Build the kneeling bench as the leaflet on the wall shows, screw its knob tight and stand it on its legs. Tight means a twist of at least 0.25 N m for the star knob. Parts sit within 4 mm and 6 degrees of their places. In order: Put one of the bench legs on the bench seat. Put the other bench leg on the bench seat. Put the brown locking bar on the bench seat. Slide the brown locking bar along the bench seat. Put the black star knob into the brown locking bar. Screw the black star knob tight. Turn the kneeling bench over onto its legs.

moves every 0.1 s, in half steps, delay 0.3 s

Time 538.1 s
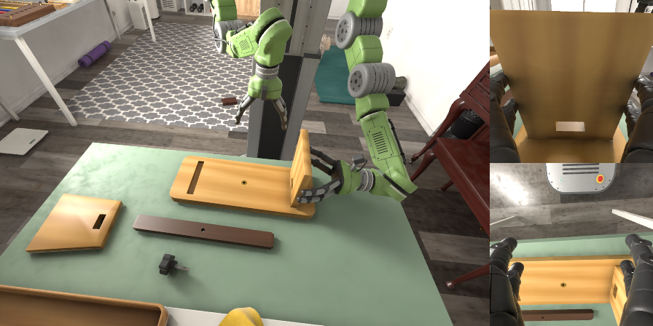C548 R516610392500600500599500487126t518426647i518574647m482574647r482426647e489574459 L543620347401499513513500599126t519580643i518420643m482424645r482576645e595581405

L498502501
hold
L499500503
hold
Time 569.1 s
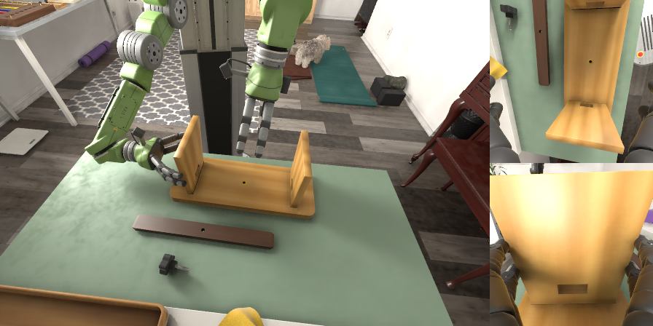C548 R465619357599498487487500401126t518421643i518580643m482576645r482425645e425573422 L507586348485597481512520597126t518593634i518407634m482407634r482593634e524562426

R501504502
R501504502
R501504502
R501504502
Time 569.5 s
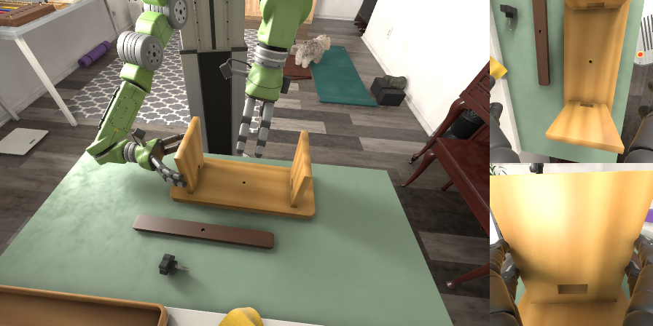C548 R465620357599498487487500401126t518421643i518580643m482576645r482425645e425573422 L507586348485597481512520597126t518593634i518407634m482407634r482593634e524562426

R501504502
R501504504
hold
R501506504
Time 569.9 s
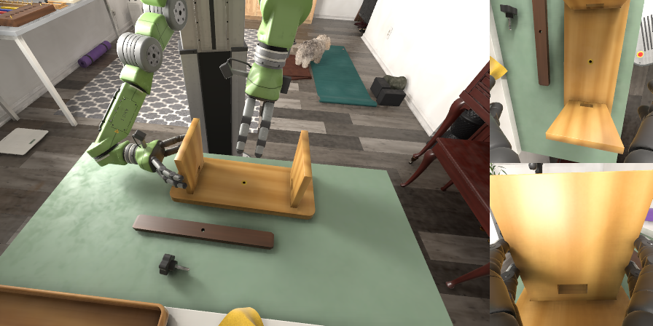C548 R465621357599498487487500401126t518421643i518580643m482576645r482425645e425574421 L507586348485597481512520597126t518593634i518407634m482407634r482593634e524562426

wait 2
R501502504t500532508i500446508r500561504
R501500504t500523507i500459509m500459507r500546507e502504506
Rt500508503i500487505m500486505r500515505e502504506
R500500504t500499500i500501500m500501500r500499500
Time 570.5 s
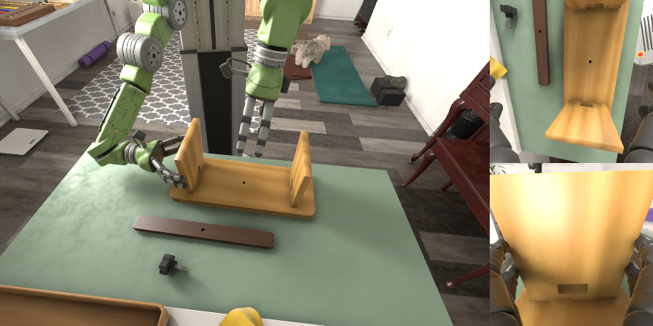C548 R465621357599498487487500401126t519421643i518580643m482576645r482425645e425574421 L507586348485597481512521597126t518593634i518407634m482407634r482593634e524562426

R500500504500500500500i500501499m500501500
Rt500499500i500501499m500501500r500499500
Rt500499500i500501499m500501500r500499500
Rt500495496i500505496m500505497r500495497
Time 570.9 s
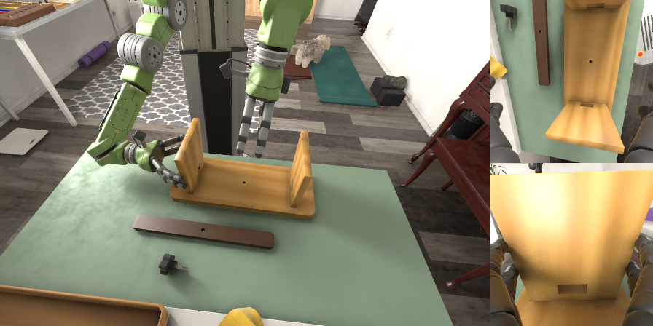C548 R465621357599499487487500401126t519419643i518581643m482577644r482423645e425574422 L507586348486597481512520597126t518593634i518407634m482407634r482593634e524562426

Rt500493494i500511492m500509493r500491494
Rt500490492i500516490m500512491r500487491
Rt500494495i500511493m500509493
Ri500503498
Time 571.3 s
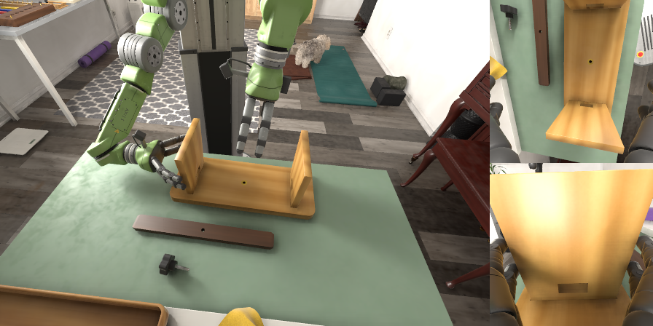C548 R465621357599499487487500401126t519416642i518584640m482581643r482420644e425574422 L507586348485597481512520597126t518593634i518407634m482407634r482593634e524562426

Ri500497501m500501499r500498498
Ri500496502r500500499
Ri500496502
Rt500501501
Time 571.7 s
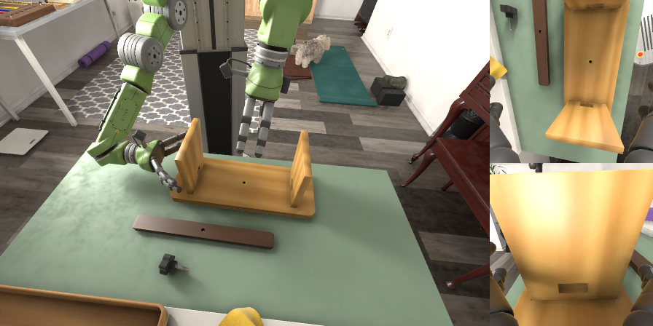C548 R465621357599499487487500401126t519407634i518597632m482592635r482408635e425574422 L507586348485597481512520597126t518593634i518407634m482407634r482593634e524562426

Ri500498501
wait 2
R493498503
R484496504e498508505 Le499498498
R476496505
R471496507t500502502i500497502m500497502r500502502
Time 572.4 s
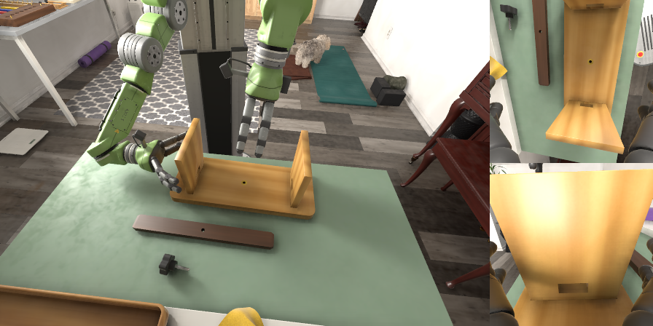C548 R465621357599499487487500401126t519408635i518592634m482592635r482408635e425574422 L507586348485597481512520597126t518593634i518407634m482407634r482593634e524562426

R471494503501500508500t500504502i500494503m500494503r500506503
R475492497503500518500t500502502i500498502m500498502r500502502
R479492491503500529500t500504503i500497503m500497503r500504503
R481492484503500535500i500496504m500496504r500505504
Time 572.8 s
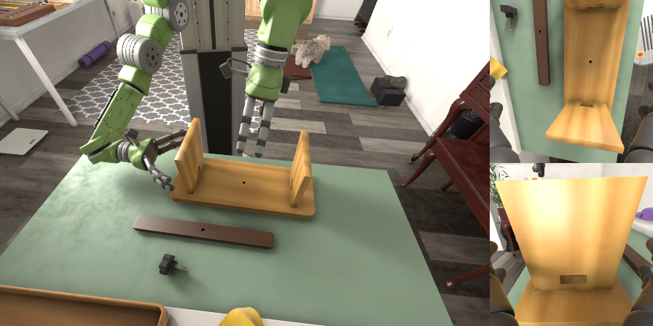C548 R459620358599499487487500401126t519410636i518591635m482591635r482409635e424575422 L507585348485597481512521597126t518593634i518407634m482407634r482593634e524562426

R481490473504500537500t500505503r500504503
R482490466505500539500t500507505i500494504m500494504r500506504
R483492464505500539500t500504503i500494504m500494504r500504503
R483494462504500537500t500505503i500492505m500492505r500506504
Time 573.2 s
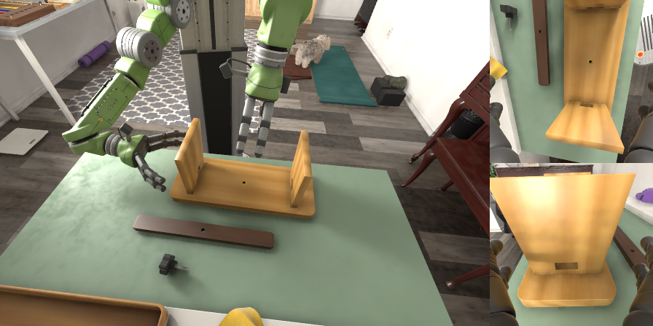C548 R454620355597521487487500401126t519414639i518586639m482586639r482415639e424571424 L507586348485597481512520597126t518593634i518407634m482407634r482593634e524562426

R484492459504500537500t500509504r500510505
R486492458505500539500t500510504i500492503m500492503r500507504
R486492460505500539500t500508502i500493502m500493502r500510502
R488494464505500539500t500505501i500492501m500492501r500505501
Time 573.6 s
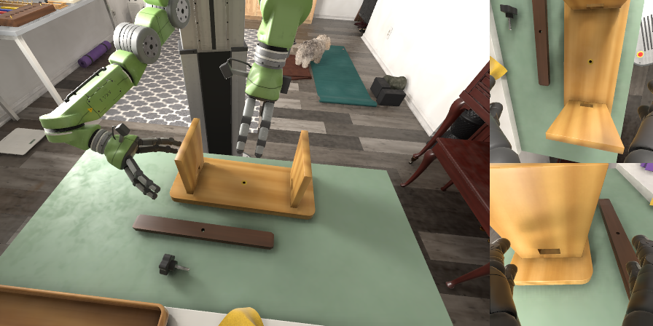C548 R450619347587547489487500401126t519421644i518579644m482579644r482420643e425568422 L507586348485597481512520597126t518593634i518407634m482407634r482593634e524562426

R490496465505500539500t500504500i500494500r500505500
R490500465504500537500t500504500i500493500m500494500r500507500
R490502463502502538500t500508500m500496500r500505500
R489506461503502540500t500509500i500494500m500494500r500506500
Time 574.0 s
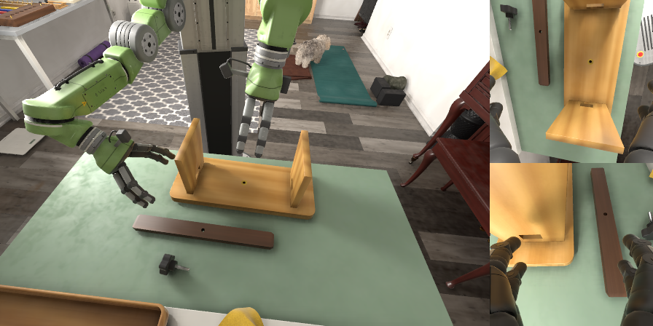C548 R447619338571570492488501401122t519431647i518569647m482569647r482431647e425565417 L507586348486597481512521597126t518593634i518407634m482407634r482593634e524562426

R489508461505500539500t500508500m500490500r500504500
R491512461505500539500t500506500i500494500m500489500r500506500
R492516464505500539500t500505500i500490500m500491500r500510500
R494516468502500538500t500505500i500493500r500511500
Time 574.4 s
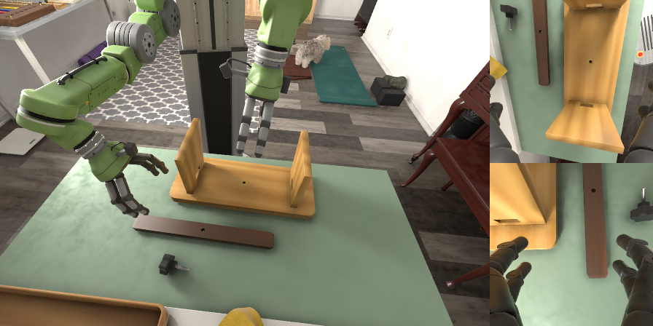C548 R444621330549587494487501401104t519441647i518562647m482562647r482438647e426563411 L507586348486597481512521597126t518593634i518407634m482407634r482593634e524562426

R496518474502500538500t500505500i500491500m500496500r500510500
R498520479504500537500t500506500m500494500r500505500
R502520488503500533500t500506500m500496500r500505500
R503520497502500527500t500507500i500495500m500494500r500505500
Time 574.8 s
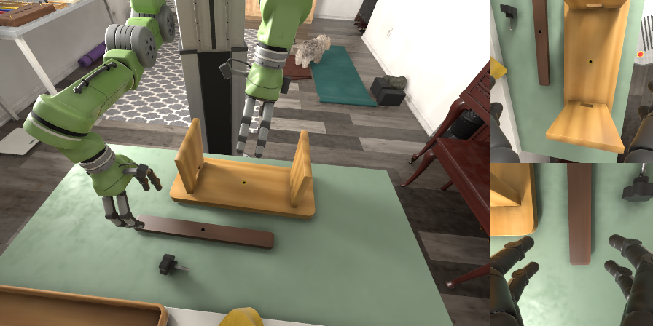C548 R441625322523597498487501401089t519448647i518553647m482552647r482449647e429562401 L507586348486597481512520597126t518593634i518407634m482407634r482593634e524562426

R503522501500500515500t500507500i500495500r500505500
R501518502t500506500i500495500m500496500r500505500
R499514503t500499500i500495500m500495500r500505500
R499508503500500500500t500502500i500495500
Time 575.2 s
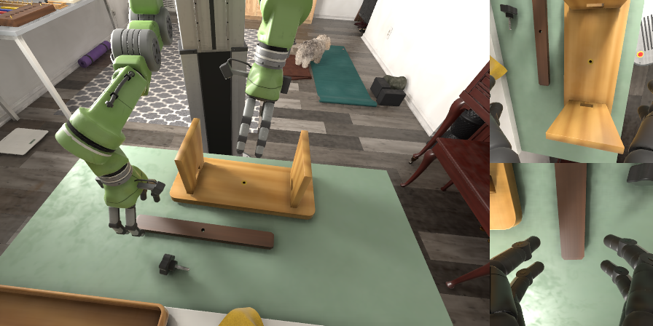C548 R440630319501600501487501401074t519456647i518546647m482546647r482455647e434562396 L507586348486597481512521597126t518593634i518407634m482407634r482593634e524562426

Ri500498500m500498500
Rt500510499i500489499m500489499r500512499
Rt500502499i500496499m500496499r500504499
Rt500498500i500501500m500501500r500498500
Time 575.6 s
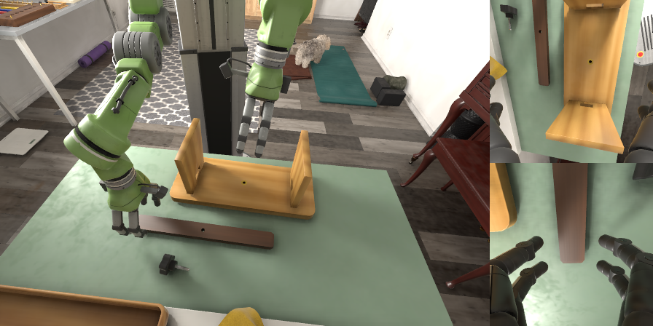C548 R440632319500600500487500401065t519459647i518541647m482541647r482460647e435564396 L507586348486597481512521597126t518593634i518407634m482407634r482593634e524562426

Rm500504500
hold
R501500502i500501500
R501506502
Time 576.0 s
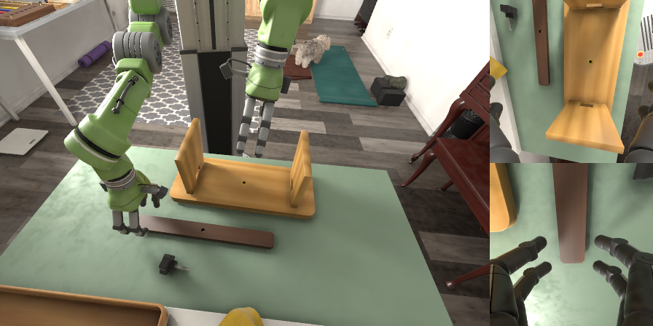C548 R440632319500600500487500401059t519462647i518537646m482538646r482464646e435564396 L507586348485597481512520597126t518593634i518407634m482407634r482593634e524562426

R501512502
R501520502
R501526502
R501526502
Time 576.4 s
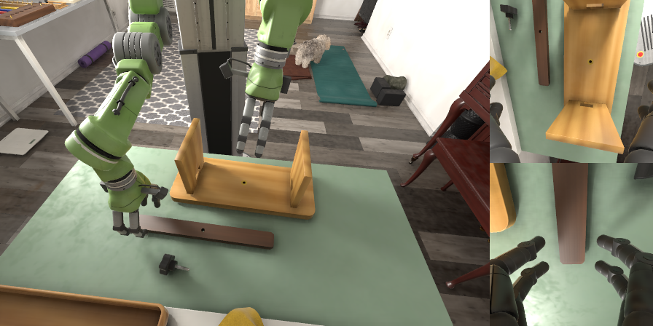C548 R440633319500600500487500401062t519461647i518539646m482539646r482461647e435564396 L507586348485597481512520597126t518593634i518407634m482407634r482593634e524562426

R501522504
R501514502
R501508502
R501502502
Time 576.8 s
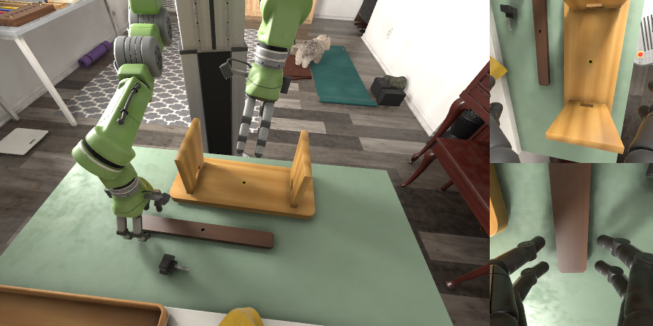C548 R440639319500600500487500401062t519461647i518539646m482539646r482461647e435566395 L507586348485597481512520597126t518593634i518407634m482407634r482593634e524562426

hold
hold
Rt500503500i500497500m500497500r500503500
Rt500509500i500492500m500492500r500508500
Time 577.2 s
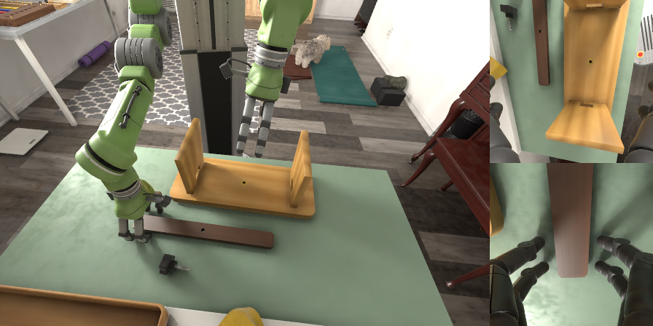C548 R440641319500600500487500401062t519461647i518539646m482539646r482461647e435567395 L507586348485597481512520597126t518593634i518407634m482407634r482593634e524562426

Rt500512500i500488500m500488500r500512500
Rt500512500i500488500m500488500r500512500
Rt500513500i500488500m500488500r500512500
Rt500506500i500489500m500489500r500511500
Rt500512496i500484495m500485495r500515495
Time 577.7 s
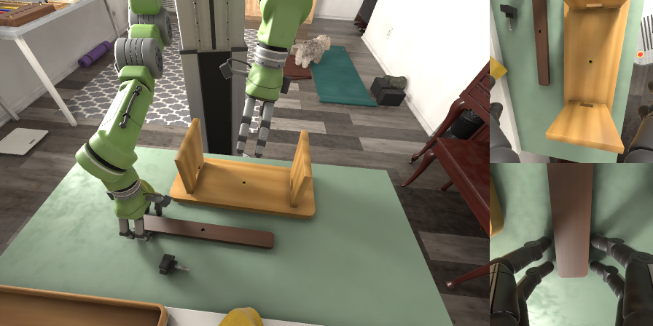C548 R440641319500600500487500401043t519471647i518530647m482530646r482470647e435567395 L507586348485597481512520597126t518593634i518407634m482407634r482593634e524562426

Rt500523489i500468485m500468485r500531485
Rt500532483i500456475m500457476r500543475
hold
Rt500531485i500458477r500541478
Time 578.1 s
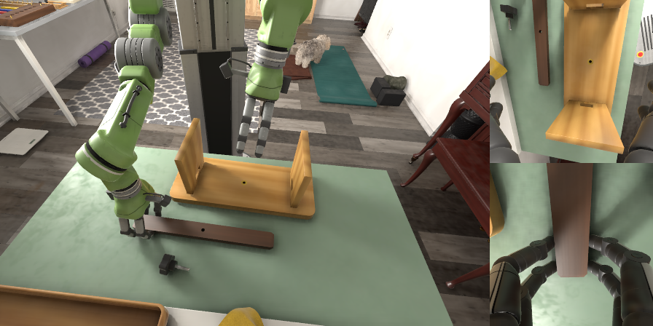C548 R440641319500600500487500401035t519475647i518526647m482526647r482475647e435567395 L507586348485597481512521597126t518593634i518407634m482407634r482593634e524562426

hold
Ri500457477
hold
R501494502
R501490502
R499482503
R501476502
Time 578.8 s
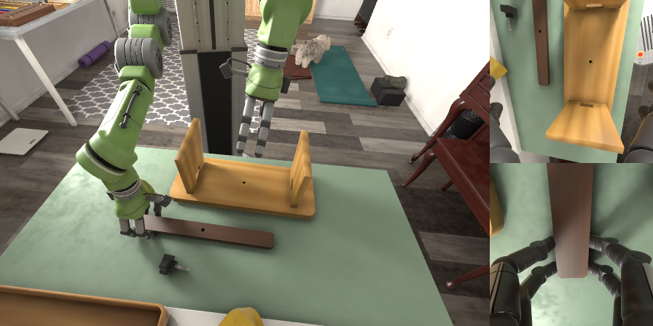C548 R440641319500600500487500401033t519476646i518525646m482525646r482476646e435567395 L507586348485597481512520597126t518593634i518407634m482407634r482593634e524562426

R501472502
R499470503
R501470502
R501472504
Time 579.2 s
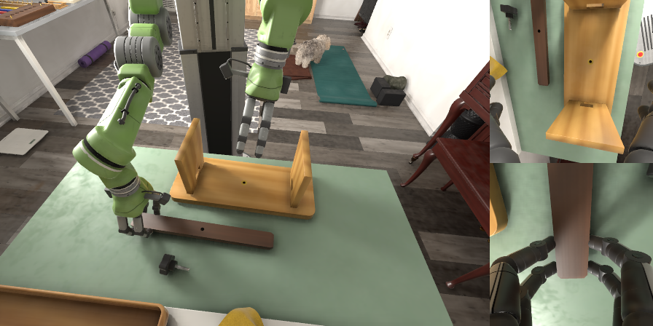C548 R440638319500600500487500401033t519476646i518525646m482525646r482476646e435566396 L507586348485597481512520597126t518593634i518407634m482407634r482593634e524562426

R501474502
R501478502
R501484502
R501490502
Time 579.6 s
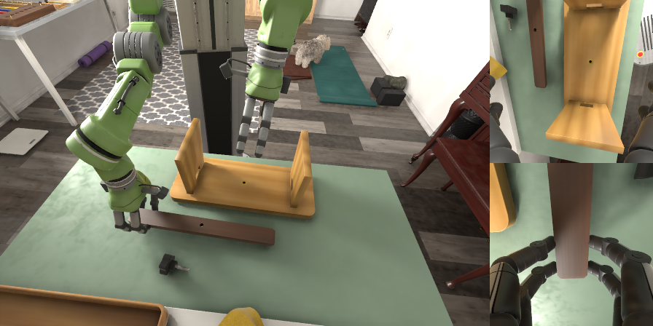C548 R440633319500600500487500401033t519476646i518525646m482525646r482476646e435563396 L507586348485597481512520597126t518593634i518407634m482407634r482593634e524562426

hold
hold
hold
R485498506
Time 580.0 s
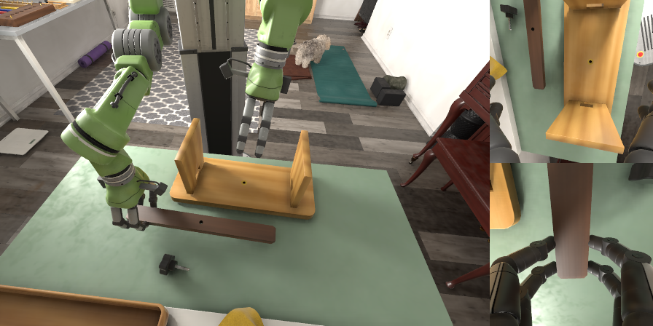C548 R440629319500600500487500401033t519476646i518525646m482525646r482476646e435562396 L507586348485597481512520597126t518593634i518407634m482407634r482593634e524562426

R467498509
R449498514499500496500
R436498517
R424500520
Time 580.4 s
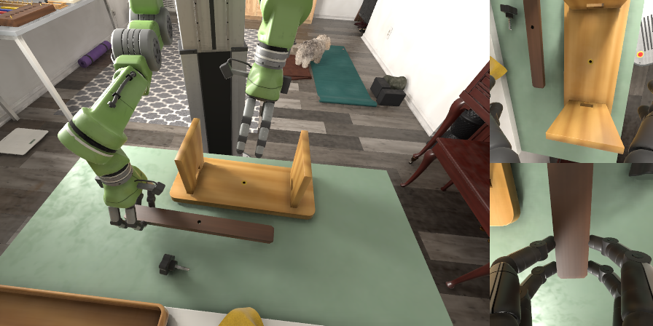C548 R438629319500600500487500401033t519476646i518525646m482525646r482476646e434562396 L507586348485597481512520597126t518593634i518407634m482407634r482593634e524562426

R416500523501500497500
R416500523
R418498522
R419500524
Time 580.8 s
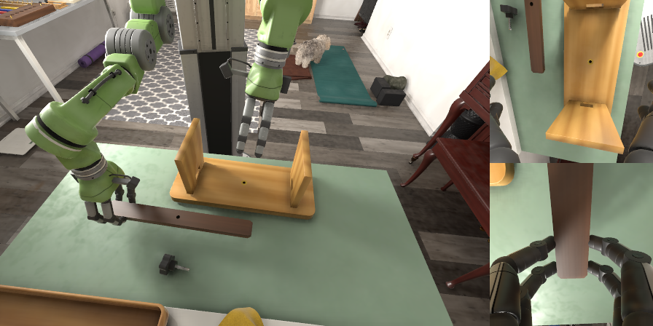C548 R423629323501600500487500401033t519476646i518525646m482525646r482476646e430563400 L507586348485597481512520597126t518593634i518407634m482407634r482593634e524562426

R421500523499500498500
R423498522
R426498521
R426498521
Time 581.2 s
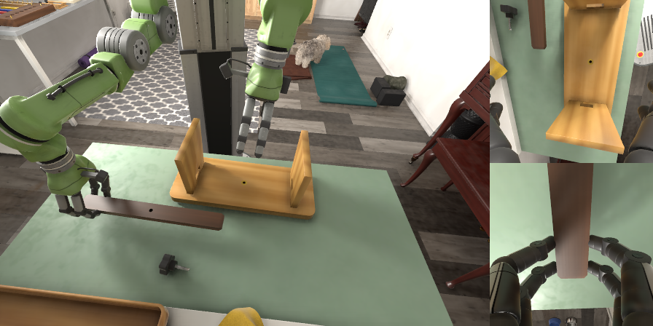C548 R405630327502600500487501401033t519476646i518525646m482525646r482476646e424564402 L507586348485597481512520597126t518593634i518407634m482407634r482593634e524562426

R427498523499500498500
R426496530
R426496542
R435496558
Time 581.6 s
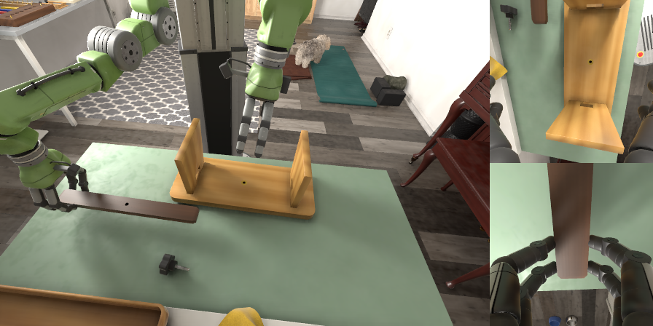C548 R391630331503600500487501401033t519476646i518525646m482525646r482476646e418564403 L507586348485597481512520597126t518593634i518407634m482407634r482593634e524562426

R450498569e494514539
R475498568e508516542
R500498565e518512545
R511498565e526520548 Le499496498
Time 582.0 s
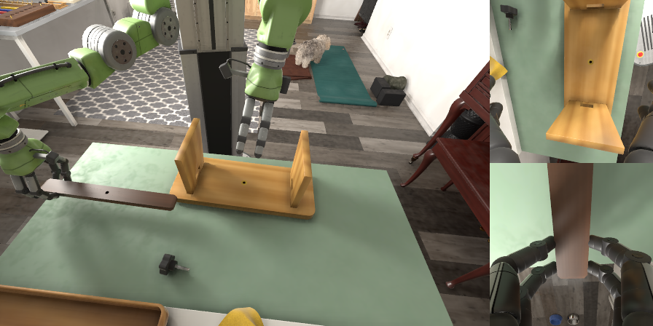C548 R374630341503600500487500401033t519476646i518525646m482525646r482476646e413565406 L507586348486597481512520597126t518593634i518407634m482407634r482593634e524562426

R514500568
R515502565
R512502558
R510504546t500530486i500457476
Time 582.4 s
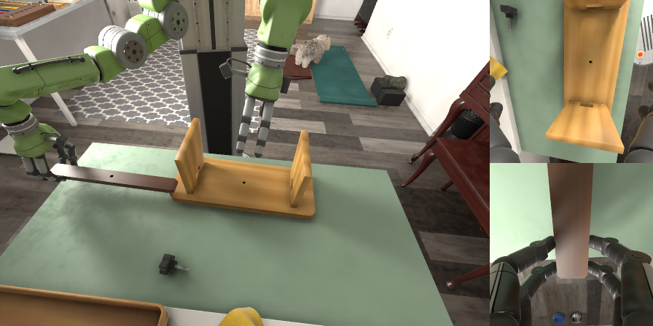C548 R373630355503600499487500401033t519476646i518525646m482525646r482476646e416569417 L507586348485597481512520597126t518593634i518407634m482407634r482593634e524562426

R511502532
R515502522
R519502516
R519500510
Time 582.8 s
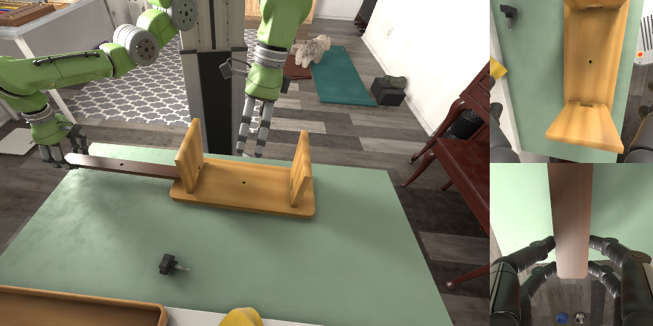C548 R376631366503600499487500401033t519476646i518525646m482525646r482476646e422570426 L507586348486597481512520597126t518593634i518407634m482407634r482593634e524562426

R516498507
R512498502
R507500501
hold
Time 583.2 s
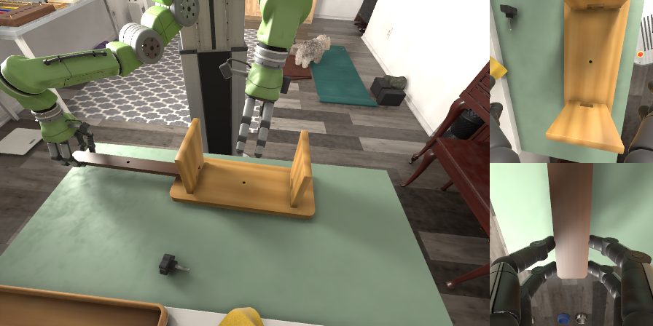C548 R379632368503600500487500401033t519476646i518525646m482525646r482476646e425571429 L507586348486597481512520597126t518593634i518407634m482407634r482593634e524562426

hold
hold
Re500506500
hold
hold
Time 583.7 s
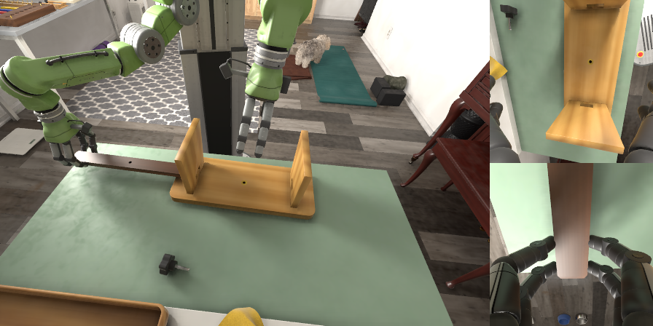C548 R380632368503600500487500401033t519476646i518525646m482525646r482476646e425570430 L507586348486597481512520597126t518593634i518407634m482407634r482593634e524562426

R503496501
hold
hold
Re497556499
R503498503
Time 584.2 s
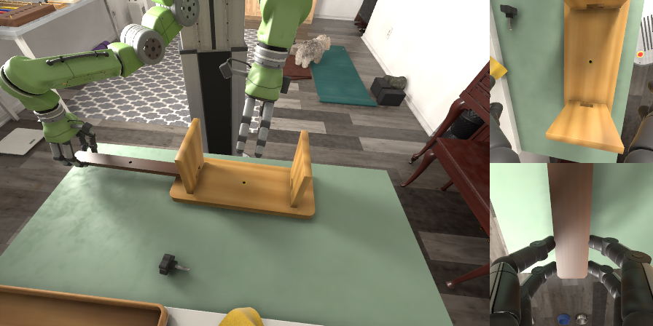C548 R380632368503600500487500401033t519476646i518525646m482525646r482476646e425571430 L507586348486597481512520597126t518593634i518407634m482407634r482593634e524562426

R506498504497498499500
R508498503
R508498503
R509498501500500500500
R511498500
R511496500
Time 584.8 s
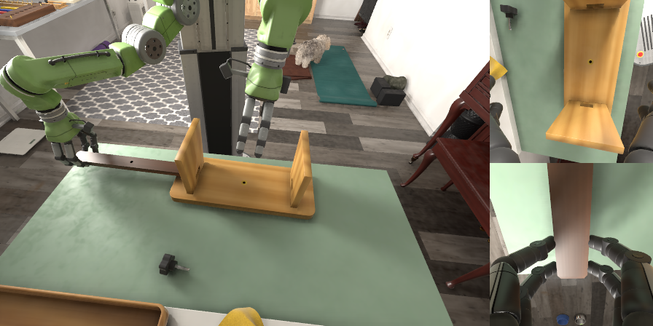C548 R381632368503600499488499401033t519476646i518525646m482525646r482476646e426571431 L507586348486597481512520597126t518593634i518407634m482407634r482593634e524562426

R512496502
R513498501
R515498500
R501498502499500498500
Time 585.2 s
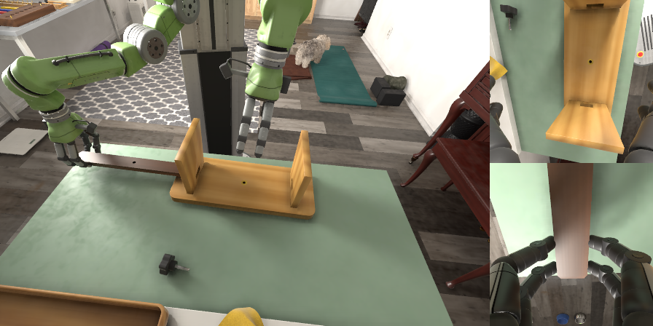C548 R383632368502600499488500401033t519476646i518525646m482525646r482476646e427571431 L507586348486597481512520597126t518593634i518407634m482407634r482593634e524562426

hold
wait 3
R497496503
R493496503
R491498504
